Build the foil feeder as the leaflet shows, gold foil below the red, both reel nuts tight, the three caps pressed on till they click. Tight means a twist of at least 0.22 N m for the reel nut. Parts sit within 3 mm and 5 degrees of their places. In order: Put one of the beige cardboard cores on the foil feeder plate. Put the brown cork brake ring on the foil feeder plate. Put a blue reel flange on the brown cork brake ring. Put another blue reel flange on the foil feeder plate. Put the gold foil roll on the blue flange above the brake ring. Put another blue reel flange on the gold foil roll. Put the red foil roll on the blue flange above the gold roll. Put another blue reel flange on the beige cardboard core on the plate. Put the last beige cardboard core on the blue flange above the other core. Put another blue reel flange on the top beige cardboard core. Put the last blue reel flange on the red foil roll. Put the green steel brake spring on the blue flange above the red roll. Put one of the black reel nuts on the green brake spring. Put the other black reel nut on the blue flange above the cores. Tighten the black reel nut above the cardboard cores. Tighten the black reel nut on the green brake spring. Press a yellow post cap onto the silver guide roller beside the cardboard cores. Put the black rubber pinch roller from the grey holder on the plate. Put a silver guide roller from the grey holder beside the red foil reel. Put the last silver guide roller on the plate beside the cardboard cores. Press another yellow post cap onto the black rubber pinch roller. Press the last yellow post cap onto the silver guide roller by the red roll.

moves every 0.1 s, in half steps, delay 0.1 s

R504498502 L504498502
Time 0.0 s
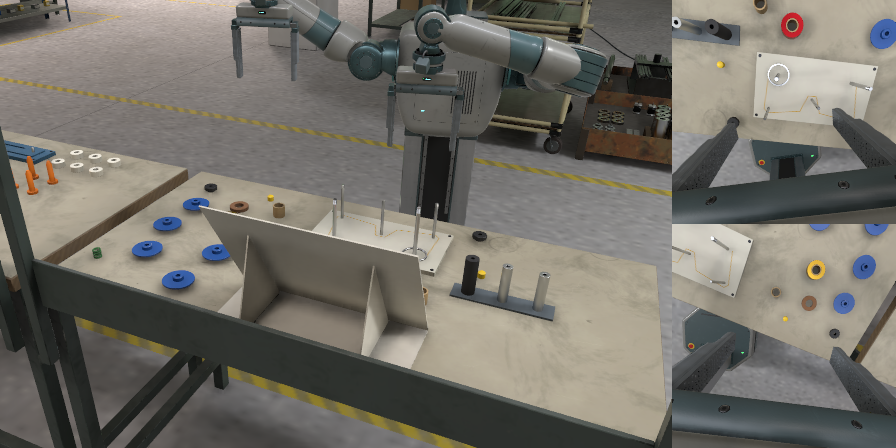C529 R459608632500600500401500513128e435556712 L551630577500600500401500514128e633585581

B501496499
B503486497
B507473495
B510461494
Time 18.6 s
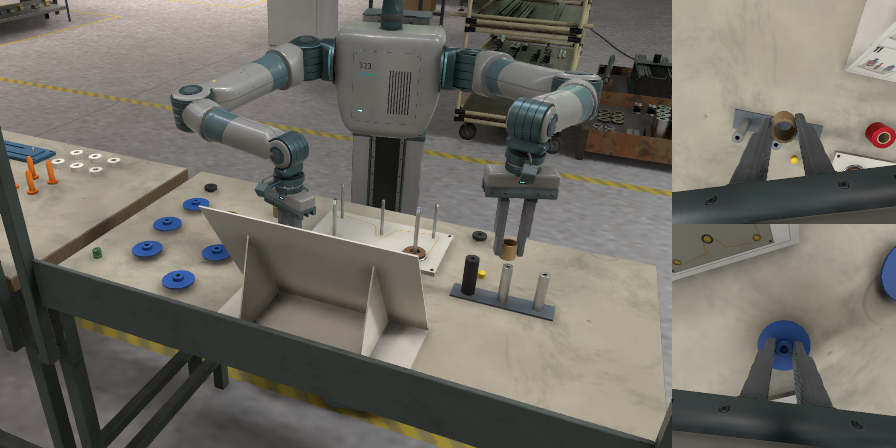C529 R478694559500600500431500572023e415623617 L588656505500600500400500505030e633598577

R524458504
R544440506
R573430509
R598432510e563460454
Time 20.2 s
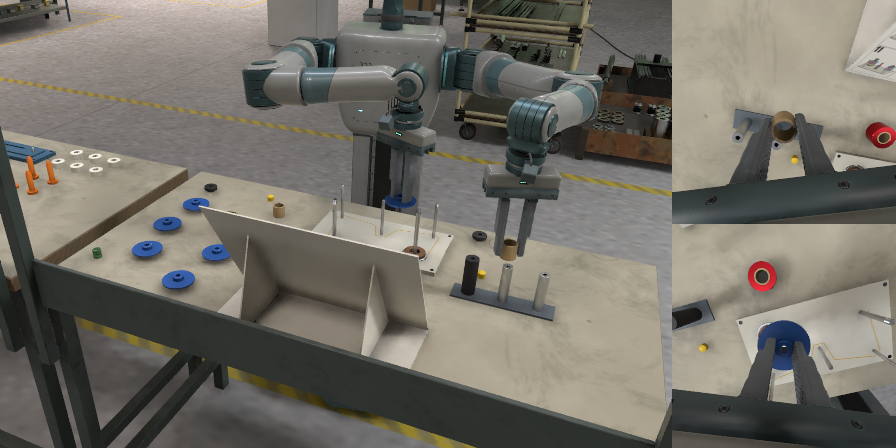C529 R543656564500600500430500572023e463600596 L588656505500600500400500505030e633598577

R549502507
R525510503
R508510502
hold
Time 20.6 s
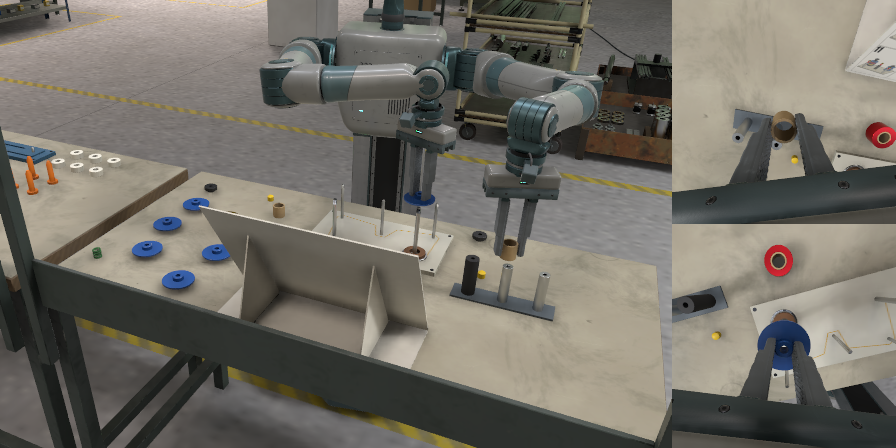C529 R552656564500600500430500572023e473599595 L588656505500600500400500505030e632597577

hold
hold
R498500504
R498504504501500502500
R495512503
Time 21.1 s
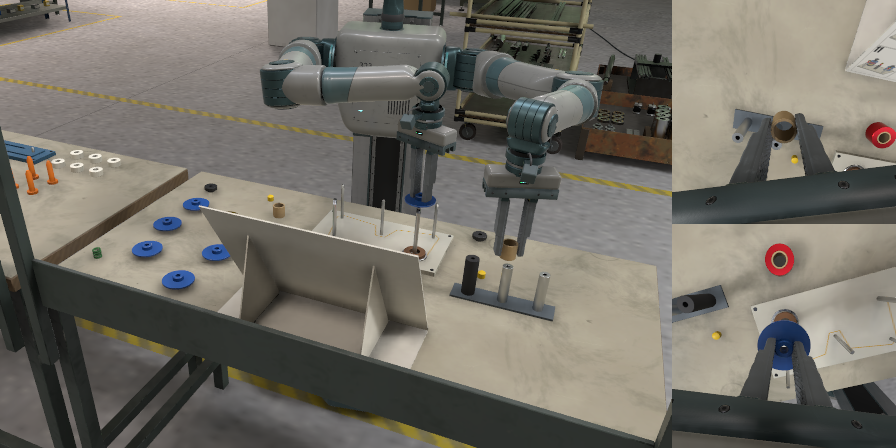C529 R552656564501600500430501572023e473600594 L588656505500600500400500505030e633597577

R497522502
R497530502
R498534504
R498534504
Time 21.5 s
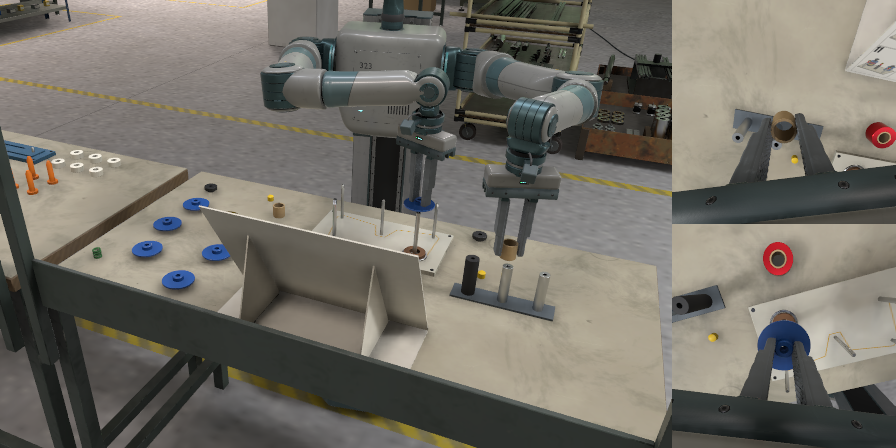C529 R552660564500600500430499572023e473602594 L588656505500600500400500505030e633597577

R499534503
R499534503
R499536503
R499538503
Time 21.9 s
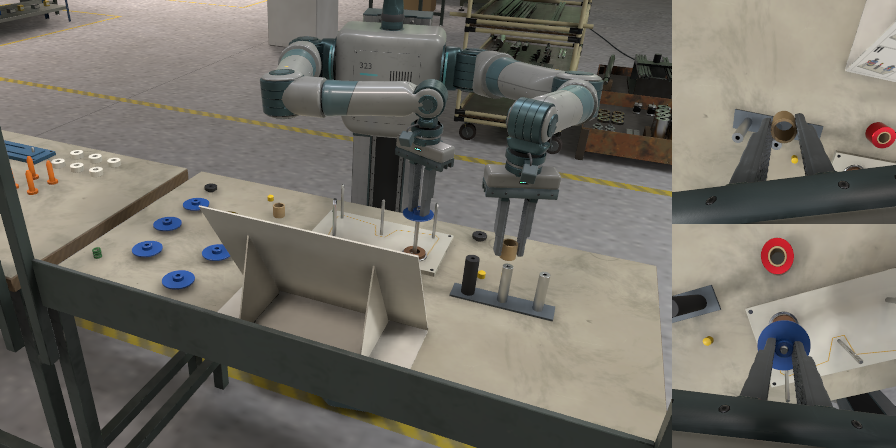C529 R552666564500600500430500572023e473605594 L588656505500600500400500505030e633597577

R498544504
R498556504
R497568502
R499576503
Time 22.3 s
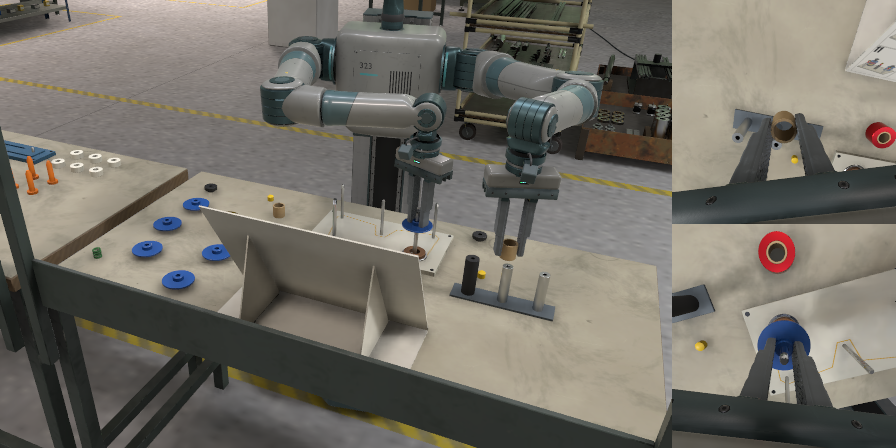C529 R552674564500600500430500572023e472610594 L588656505500600500400500505030e633597577

R499574503
R499562503
R499546503
R498528504
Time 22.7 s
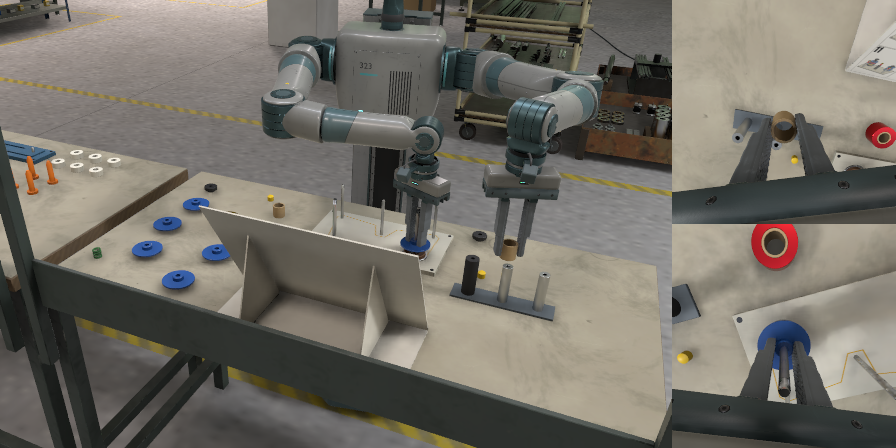C529 R552687564500600501430499572023e472618594 L588656505500600500400500505030e633597577

R497516502
hold
R498502501500502500517
R498502501500508500500
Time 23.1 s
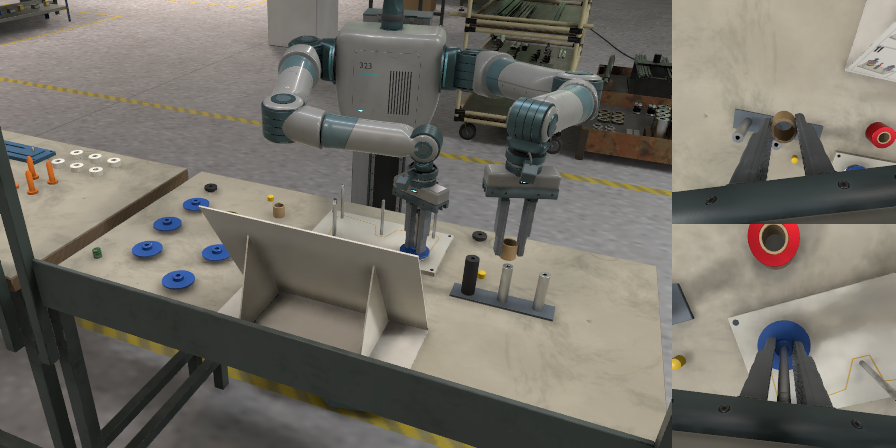C529 R552691564500600500430500572023e472620594 L588656505500600500400500505030e633597577

R498500501500512500500
R499488503
R499474503498506501500
R499442503
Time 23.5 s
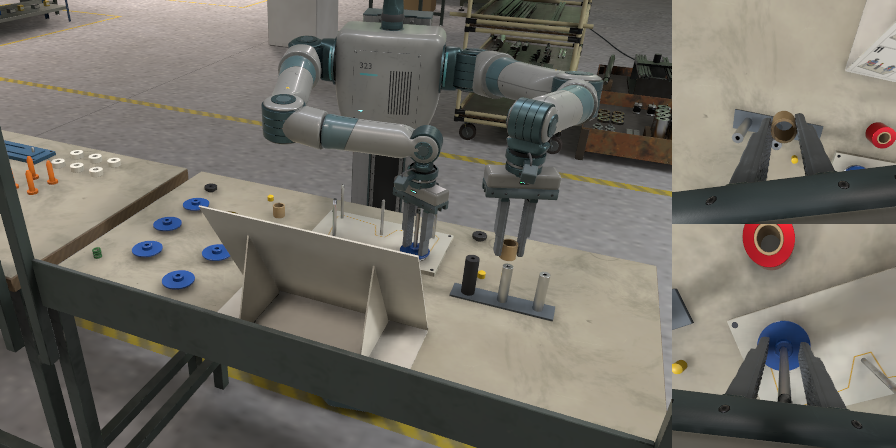C529 R552691564500600501434499575040e472620594 L588656505500600500400500505030e632598577

R499412503
R498386504
R497372502
R489374505
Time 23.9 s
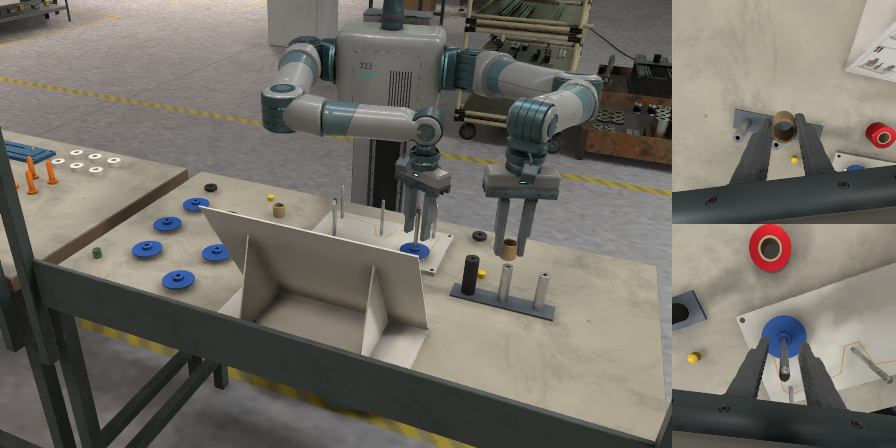C529 R552678564500600500435500576040e472612594 L588656505500600500400500505030e633597577

R476388507502500499500
R447424514
R415460519500498500500
R390490523500498500500
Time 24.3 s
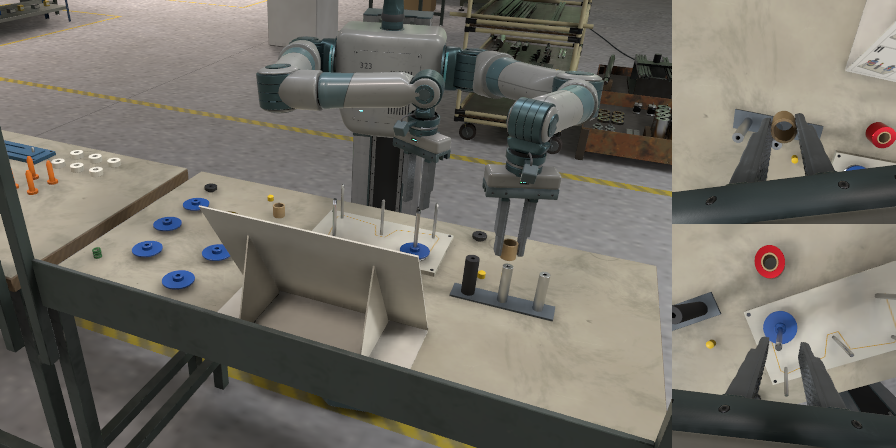C529 R549659565500600500435500576040e469601595 L588656505500600500400500505030e633597577

R374508528
R368518529502498499500
R366522530501496502500
R366522530501496502500
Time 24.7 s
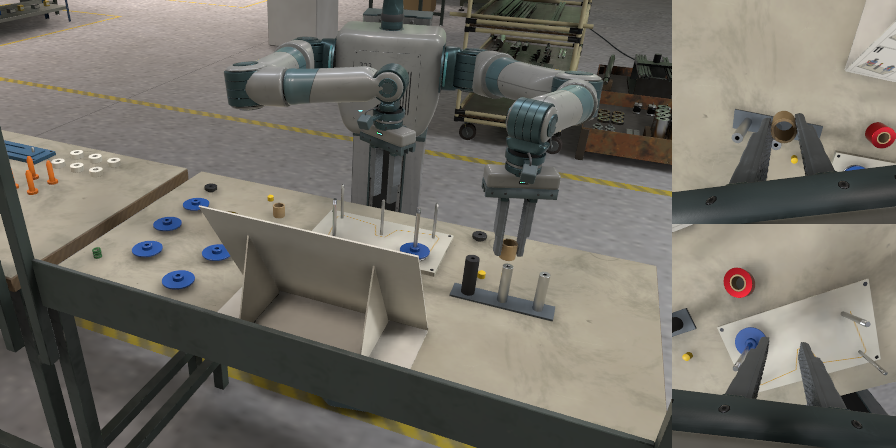C529 R529659569500600499434501575040e449602599 L588656505500600500400500505030e633598577

R366524530
R365524529503498501500
R365522529
R366522530500496500500
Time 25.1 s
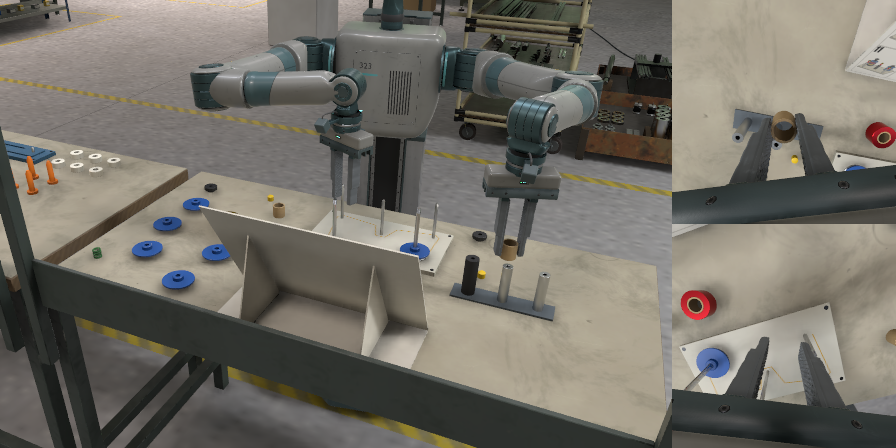C529 R506663574500600500432500574040e428606607 L588656505500600500400500505030e633598577

R366522530
R366522530501496502500
R368522529501498502508
R368522529501498502500e412512587
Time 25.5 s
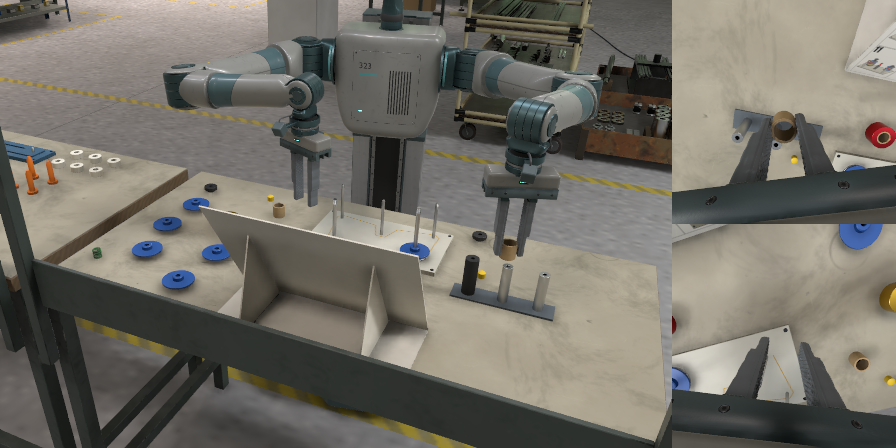C529 R483668578500600499431501572040e409610621 L588656505500600500400500505030e633598577

R368522529501498502500e418508592
R368520529
R368520529500498500500
R368522529500496500500
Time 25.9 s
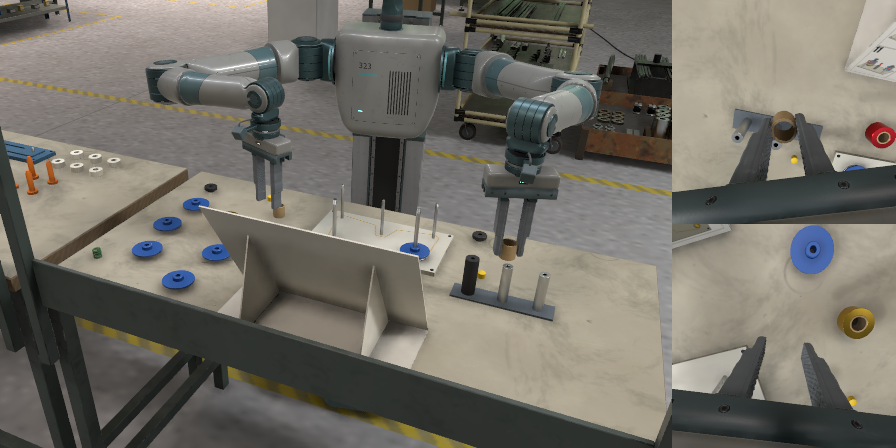C529 R460672583500600500430500571048e395612637 L588656505500600500400500505030e633598577

R365522529
R367522528
R368522529501498502500
R370522528
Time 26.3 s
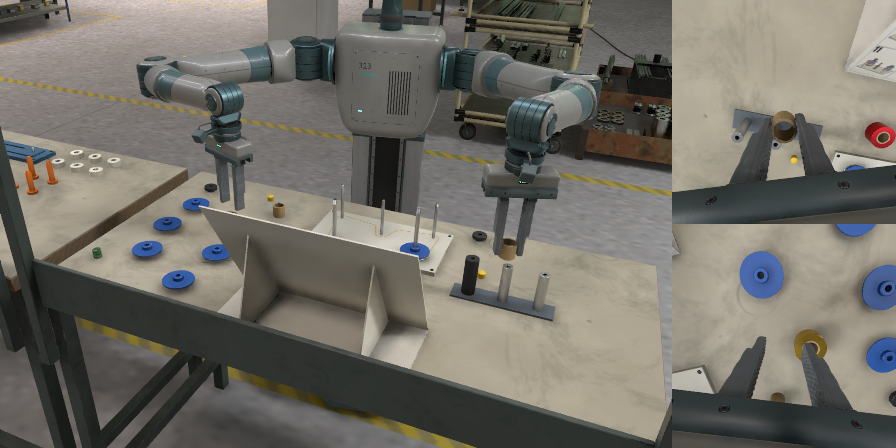C529 R437676588501600500429500570048e384614655 L588656505500600500400500505030e633598577

R368522529499496503500e471500579
R368520529
R371522530
R385528526500498500500
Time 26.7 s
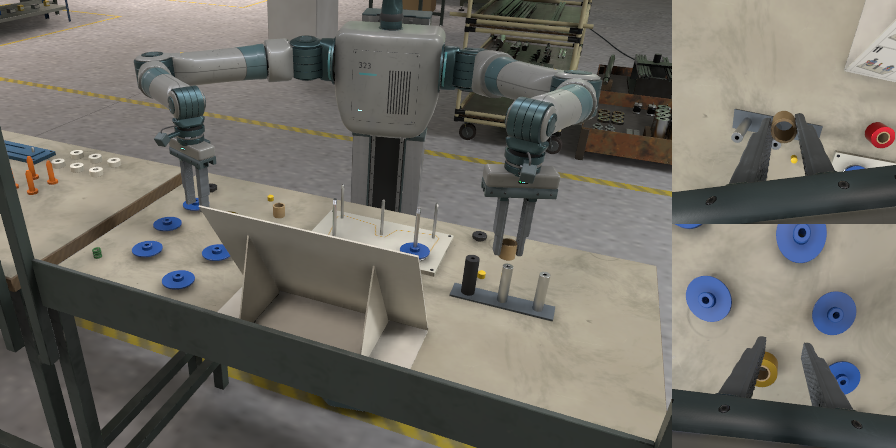C529 R414680592500600500427500569048e378615670 L587656505501600500400501505030e632597577

R403530522
R434528515
R463522509
hold
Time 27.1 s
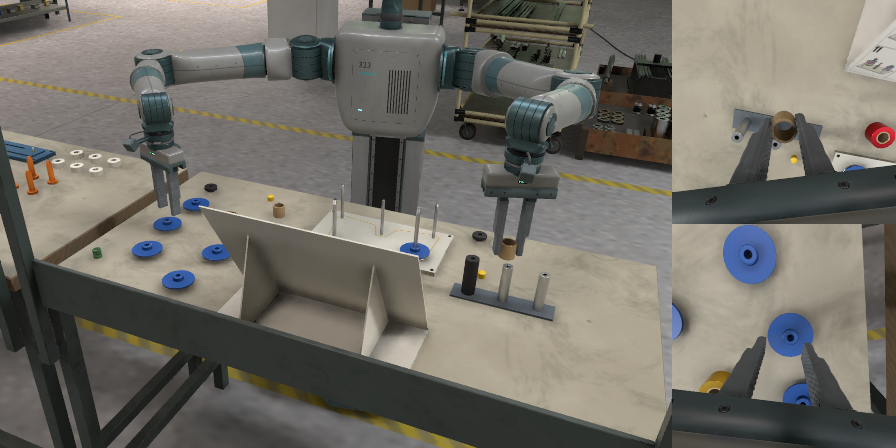C529 R397685596501600500427500568048e376616679 L587656505501600500400501505030e632597577

hold
hold
hold
hold
hold
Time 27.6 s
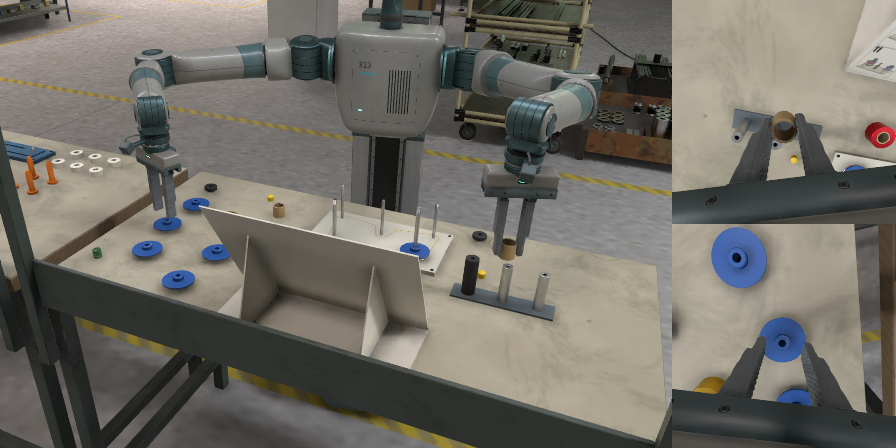C529 R395687597500600500427500568048e376616680 L587656505501600500400501505030e632597577

R505498501
hold
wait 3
R501500502
R503504501
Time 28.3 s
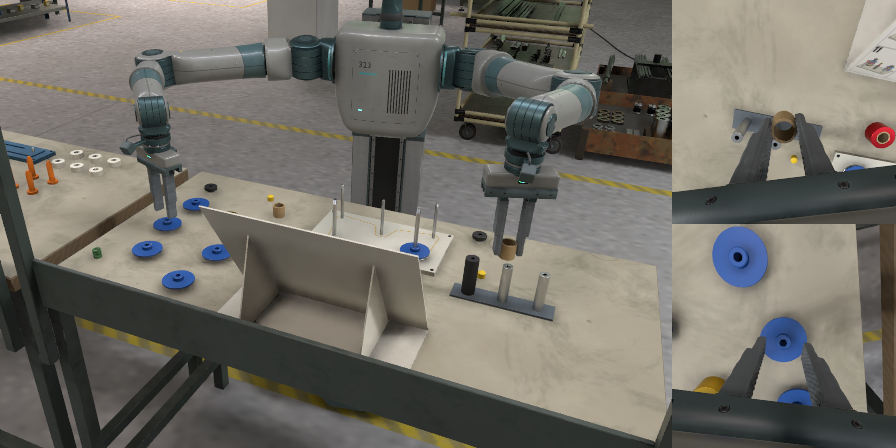C529 R395687597500600500427500568048e376616680 L587656505501600500400501505030e632597577

R503514501
R505524501
R504530502
R504530502
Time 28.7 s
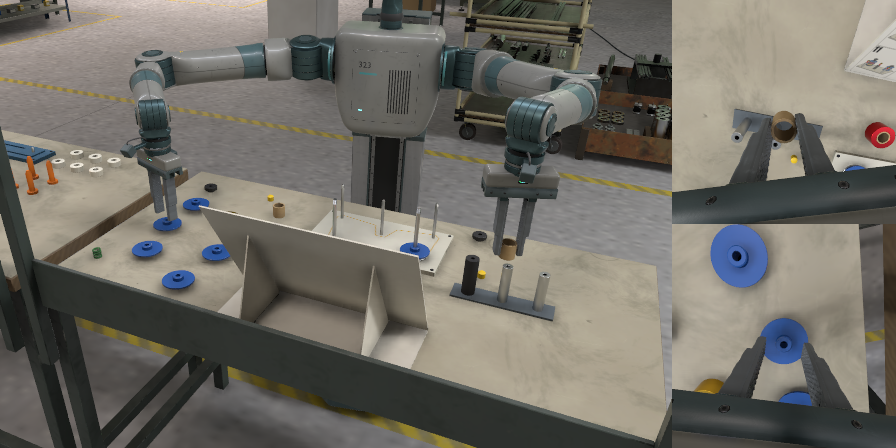C529 R395689596500600500427500568048e376617679 L587656505501600500400501505030e632597577

R501522502498500501500
R501512502498500501468
R501502502498506501500
R503498501500512500500
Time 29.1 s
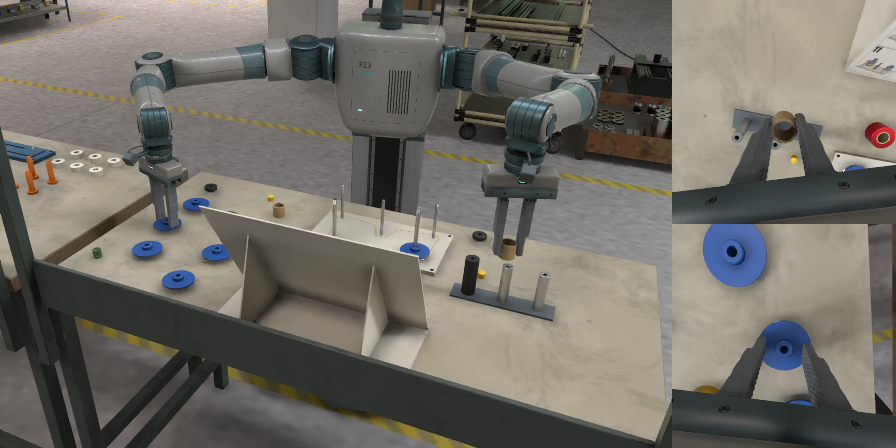C529 R395694596500600500427500568040e376618679 L587656505501600500400501505030e632597577

hold
R503498501500506500500
hold
R501496502500500500490
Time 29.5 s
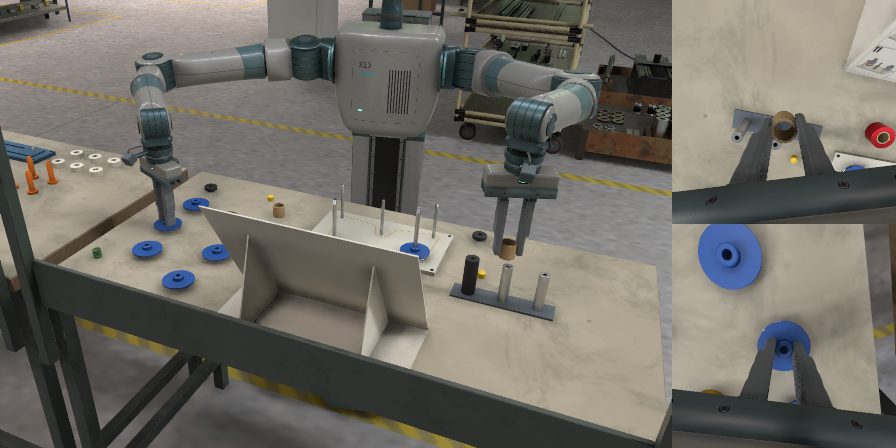C529 R395694596500600500430500572023e376619679 L587656505501600500400501505030e632597577

R501490502500500500500
R505480501
R523464500
R546450498
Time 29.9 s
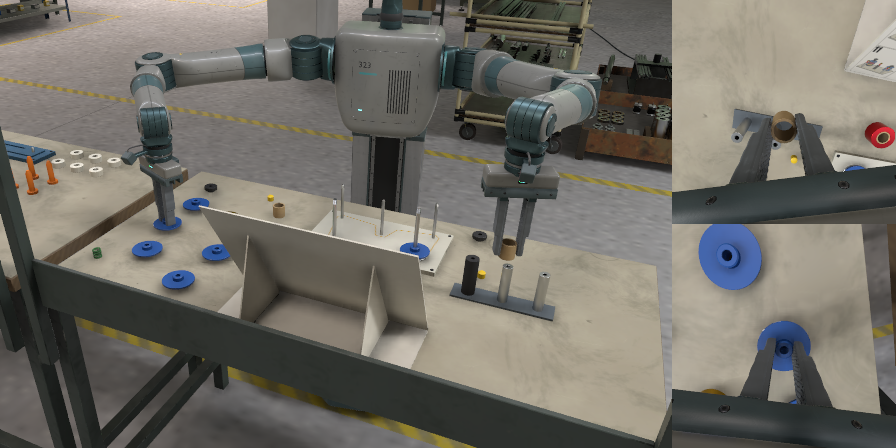C529 R395693596500600500431500572023e376618679 L587656505501600500400501505030e632597577

R576446493e508484463
R601450492
R618456489
R625458489
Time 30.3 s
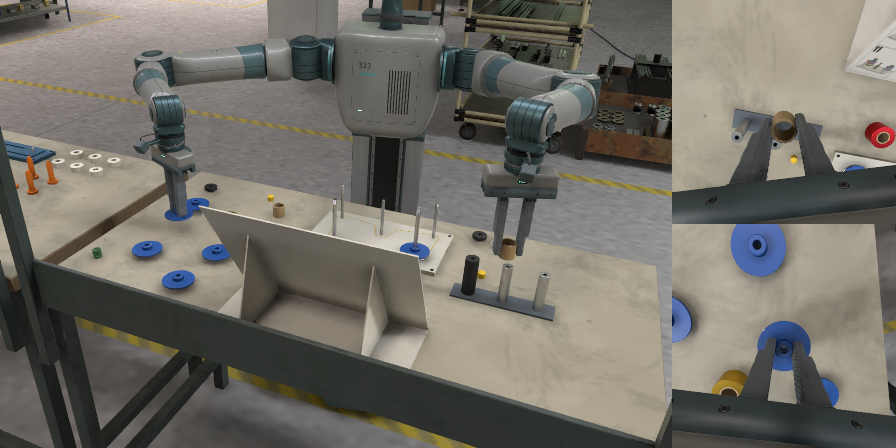C529 R406685595500600500431500572023e377616675 L587656505501600500400501505030e632598577

R628460487
R629462489
R629462489
R628462490e539486410
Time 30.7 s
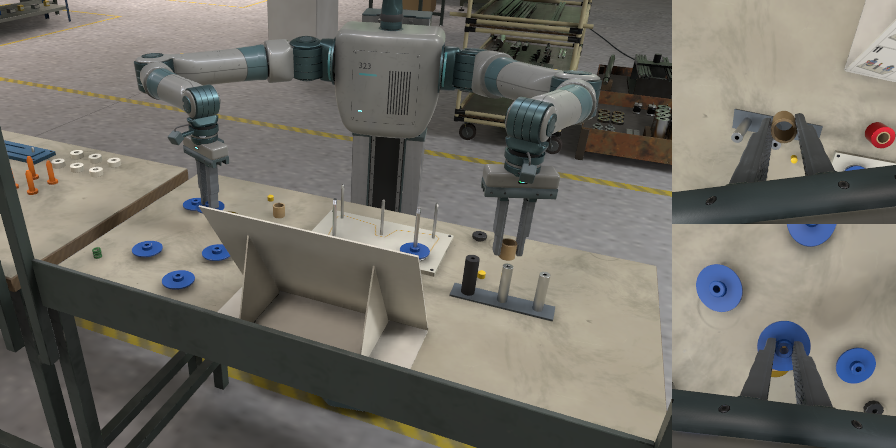C529 R428678593500600500431500572023e380615663 L587656505501600500400501505030e632598577

R628460490e546482406
R628462490e551478403
R628462490
R626462488
